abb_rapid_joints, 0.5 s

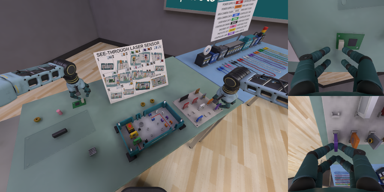R joints 94 64 -107 89 71 -75 -1, 538 -436 57, 18 -29 -94, 86 51 1, 2, tips 19 -9 131, 19 9 131, -19 5 130, -19 -5 130. L joints 94 45 -113 64 92 -66 -41, 614 379 46, 18 10 -98, -49 87 0, 28, tips 18 22 131, 19 -22 131, -19 -21 131, -19 22 131. Torso joints 699. Base. Head 0 47. Camera 134 0 548, 68 0 -73, 0 -100 0
T_ROB_R: MoveAbsJ [93.5,63.6,-107.1,88.7,71.4,-74.5,-0.5], vmax, fine, tool0;
T_ROB_R: g_MoveTo 2.1;
T_ROB_R: Set_thumb [18.5,-9.2,130.6];
T_ROB_R: Set_index [18.6,9.1,131.4];
T_ROB_R: Set_middle [-18.6,5.4,129.9];
T_ROB_R: Set_ring [-18.6,-5.1,129.9];
T_ROB_L: MoveAbsJ [94.3,45.3,-112.7,63.8,92.5,-65.6,-41.3], vmax, fine, tool0;
T_ROB_L: g_MoveTo 27.7;
T_ROB_L: Set_thumb [18.4,22.1,130.9];
T_ROB_L: Set_index [18.6,-21.8,131.1];
T_ROB_L: Set_middle [-18.6,-21.4,131.1];
T_ROB_L: Set_ring [-18.6,21.9,130.9];
Set_torso [698.6];
Set_base [0.0,0.0,0.0];
Set_head [0.1,47.0];

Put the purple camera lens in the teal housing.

T_ROB_R: MoveAbsJ [98.2,62.8,-107.5,95.5,72.5,-80.2,5.1], vmax, fine, tool0;
T_ROB_R: g_MoveTo 0.4;
T_ROB_R: Set_thumb [18.5,5.1,123.8];
T_ROB_R: Set_index [18.6,-13.1,119.3];
T_ROB_R: Set_middle [-18.6,-12.4,119.4];
T_ROB_R: Set_ring [-18.6,12.4,119.5];
T_ROB_L: MoveAbsJ [94.3,45.3,-112.7,63.7,92.5,-65.5,-41.3], vmax, fine, tool0;
T_ROB_L: g_MoveTo 27.6;
T_ROB_L: Set_thumb [18.4,21.6,131.6];
T_ROB_L: Set_index [18.6,-22.1,131.1];
T_ROB_L: Set_middle [-18.6,-21.6,131.3];
T_ROB_L: Set_ring [-18.6,22.3,131.2];
Set_base [-0.1,0.0,0.0];
